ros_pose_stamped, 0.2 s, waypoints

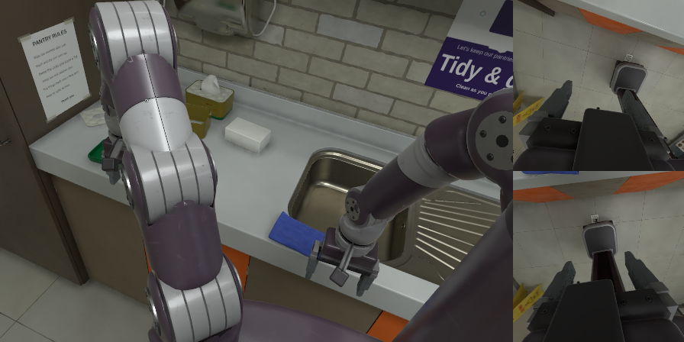R 285 -16 208, 0 0 -100, 0 -100 0, 94. L 348 466 237, 0 0 -100, 0 -100 0, 94. Base. Camera -153 88 833, 73 15 -67, 29 -95 11
right_pose: {position: {x: 0.2854, y: -0.0164, z: 0.2078}, orientation: {x: -1.000, y: 0.000, z: 0.001, w: 0.000}}
right_gripper: {position: 0.0940}
left_pose: {position: {x: 0.3476, y: 0.4659, z: 0.2367}, orientation: {x: -1.000, y: 0.000, z: 0.000, w: 0.000}}
left_gripper: {position: 0.0940}
base: {forward: 0.0000, left: 0.0000, turn_left: 0.000}

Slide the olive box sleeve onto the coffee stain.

right_pose: {position: {x: 0.2855, y: -0.0162, z: 0.2073}, orientation: {x: -1.000, y: 0.000, z: 0.000, w: -0.001}}
left_pose: {position: {x: 0.3474, y: 0.4661, z: 0.2367}, orientation: {x: -1.000, y: 0.000, z: 0.000, w: 0.000}}
base: {forward: 0.0054, left: 0.0174, turn_left: -0.009}
